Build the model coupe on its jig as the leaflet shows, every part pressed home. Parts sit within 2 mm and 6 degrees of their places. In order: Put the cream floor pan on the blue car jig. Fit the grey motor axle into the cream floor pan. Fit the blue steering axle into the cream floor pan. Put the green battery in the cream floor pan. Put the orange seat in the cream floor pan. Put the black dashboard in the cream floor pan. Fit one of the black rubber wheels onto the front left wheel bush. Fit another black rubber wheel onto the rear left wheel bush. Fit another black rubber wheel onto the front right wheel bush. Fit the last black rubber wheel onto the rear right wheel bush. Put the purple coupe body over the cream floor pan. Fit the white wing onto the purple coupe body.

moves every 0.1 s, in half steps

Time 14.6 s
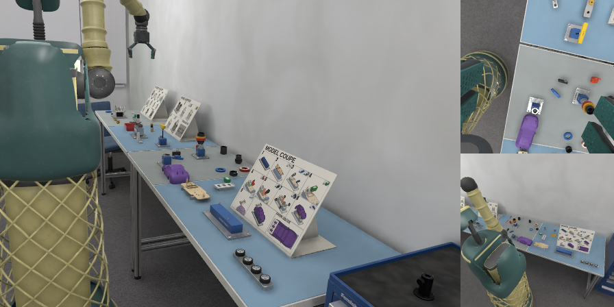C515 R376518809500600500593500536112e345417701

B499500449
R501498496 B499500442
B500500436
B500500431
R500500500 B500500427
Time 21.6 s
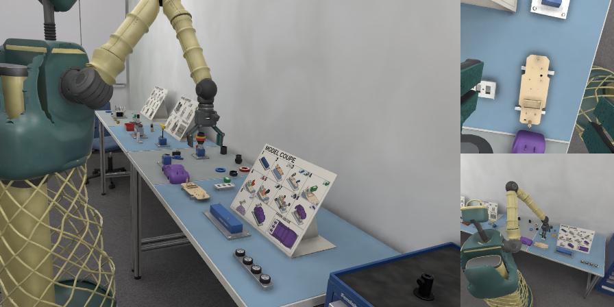C515 R480597632502600494406500465112e425444684

R472536548511498504500e511496479
R467544559514496505500
R462548564514496505500
R460550567514496505500
R460548567514496505500
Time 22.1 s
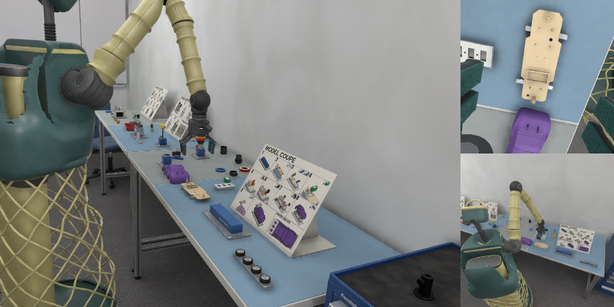C515 R471611649497600505408500462112e431444677

R462542564514496505500
R471530550513498503500e537502458
R481520531509498502500e530504468
R489510515505498503500
R497502505
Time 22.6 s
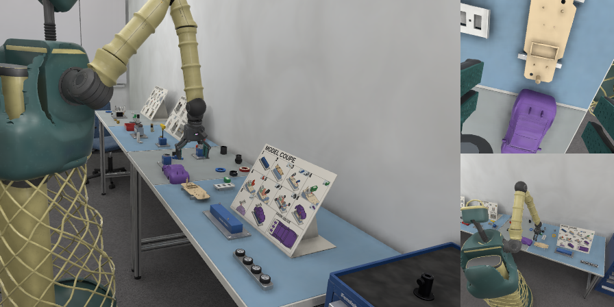C515 R465617658494599513408500460112e439445669

hold
hold
hold
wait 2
R500498498
hold
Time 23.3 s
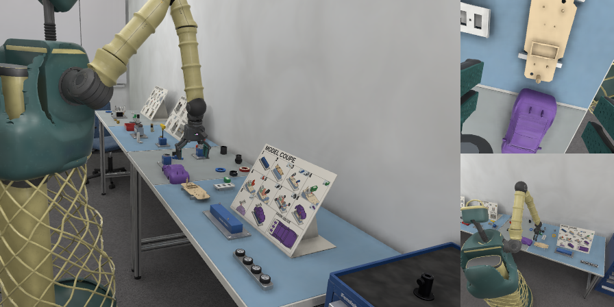C515 R465617658494599513408500460112e439444669

hold
hold
hold
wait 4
R503514495498498499482
R507532488495496497500
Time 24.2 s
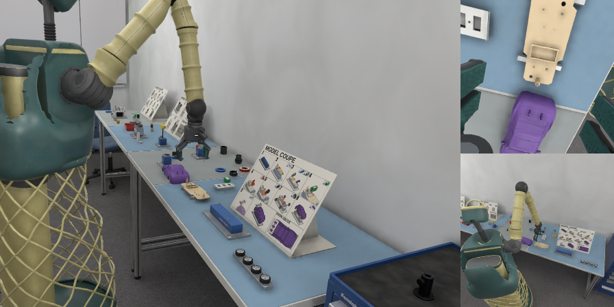C515 R466619657495599511409500459100e440445668

R512546481495496497500
R514554474493496496500
R511548475493494496500
R506536482495496497500e555526436
R505530486497496497500e544526453
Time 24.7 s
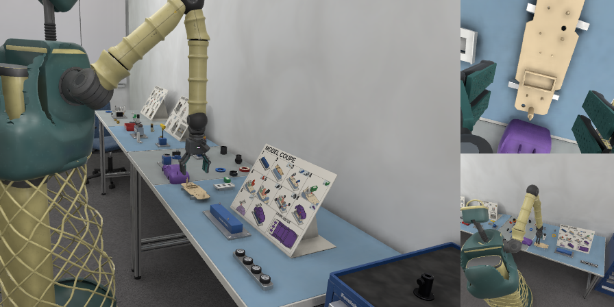C515 R469631652497600506411500455094e458454653

R505532485495496497500e529530501
R506536482493496497500e510542576
R510540479493496497500e500552615
R510538483495496495500e500554605
R507530486497496497500e499546576
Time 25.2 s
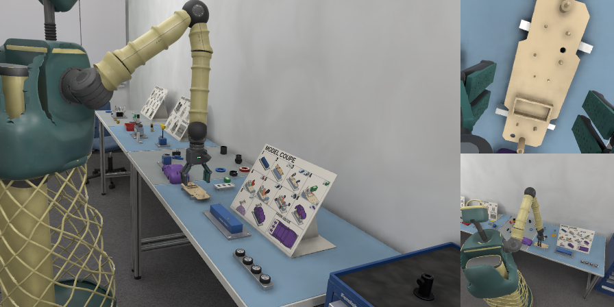C515 R471642647500600501413500451094e462466668

R504516489498498499500
R501506496
hold
hold
hold
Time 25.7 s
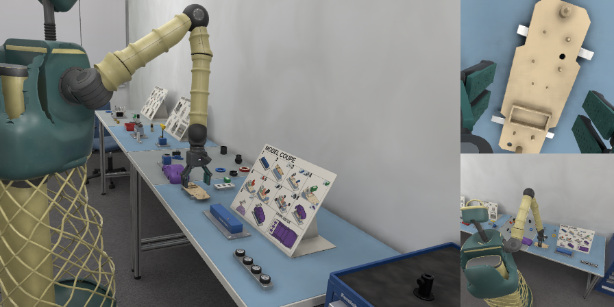C515 R472644646500600500413500451094e462470674

hold
R498514499
R498528499
R498534500
R498532500
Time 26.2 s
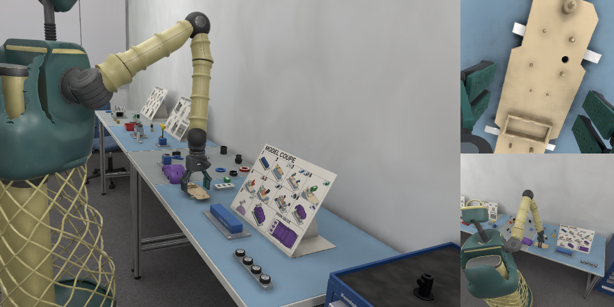C515 R471650646500600500413500451094e463476681

R498520499
hold
R497498503500498500500
hold
R500498500500500500470
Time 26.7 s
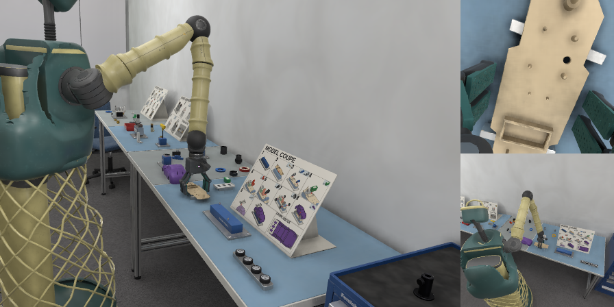C515 R471652646500600500413500450094e464480684

hold
hold
R498500500
hold
hold
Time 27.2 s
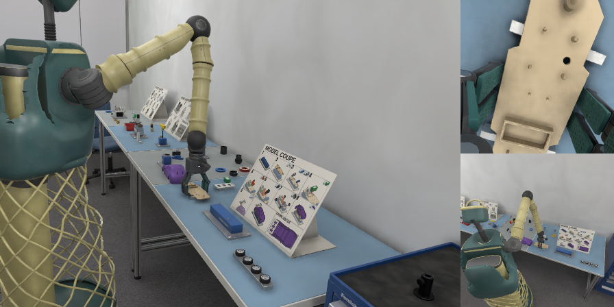C515 R471652646500600500413500451075e464480683

hold
hold
hold
hold
R500482500e497474478
R500460500
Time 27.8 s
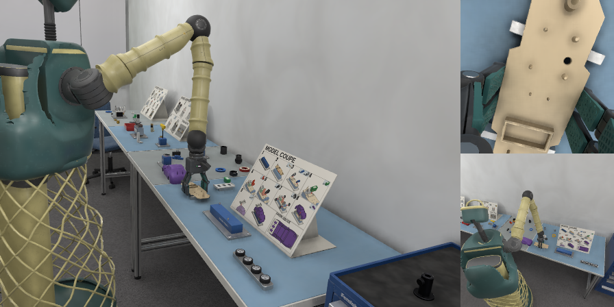C515 R471650646500600500413500451075e464478682

R500444498
R505438495e490420406
R511450479e504432384
R519468461e516456377
R530488446500502500500
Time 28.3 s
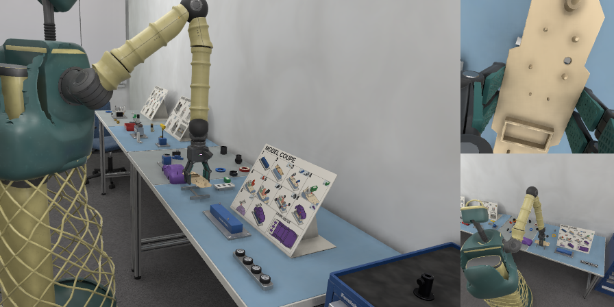C515 R474637641500600500413500451075e463460656

R535498440e516502461
R532498437
R532494435498502499500e509510502
R529494432
R531496429500502500500e515508470
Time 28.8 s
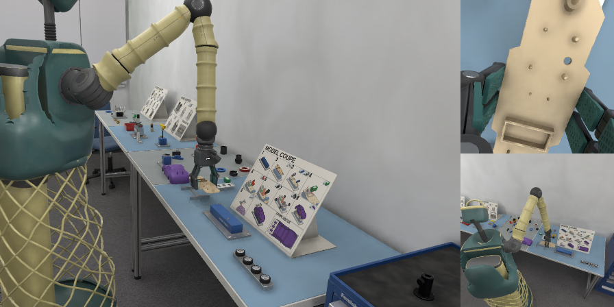C515 R483636623500600500412500452075e467462650

R533500431500502500500
R533500431
R534498435e518518488
R532498433500502498500
R533498431e519520485
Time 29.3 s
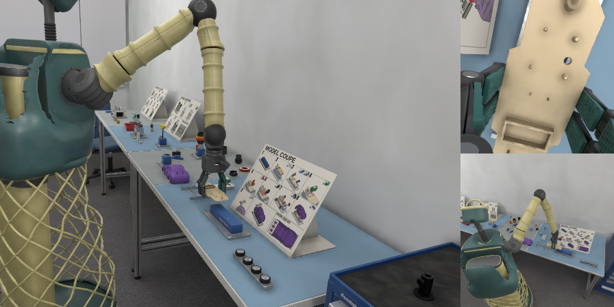C515 R492636603500600501412500453075e472466642

R535496430
R535498432498502500500
R533498431
R533498431
R534500435500502498500
